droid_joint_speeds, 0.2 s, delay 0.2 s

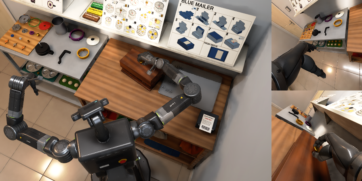R joints -43 108 37 96 141 -17 -47, 573 -365 167, 40 21 -89, 77 45 45, 17, tips 15 31 124, 23 61 125, 7 64 125, -10 42 56, -22 42 51. L joints 85 52 -29 104 66 -115 32, 480 327 329, -1 0 -100, -100 0 1, 96, tips 15 12 123, 21 -106 124, 4 -106 125, -13 -107 122, -28 -104 102. Torso joints 228. Base. Camera -359 -88 1471, 48 -11 -87, -28 -96 -3

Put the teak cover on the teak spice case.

[-0.06, -0.02, 0.01, 0.05, -0.02, 0.11, -0.03, 0.99, 0.000, 0.000, 0.000, 0.000, 0.000, 0.000, 0.000, 0.000, 0.000, 0.000, 0.000, 0.000, 0.000, 0.000, 0.000, 0.00, 0.00, 0.00, 0.00, 0.00, 0.00, 0.00, 0.00, 0.000, 0.000, 0.000, 0.000, 0.000, 0.000, 0.000, 0.000, 0.000, 0.000, 0.000, 0.000, 0.000, 0.000, 0.000, 0.000, 0.000, 0.000, 0.00]
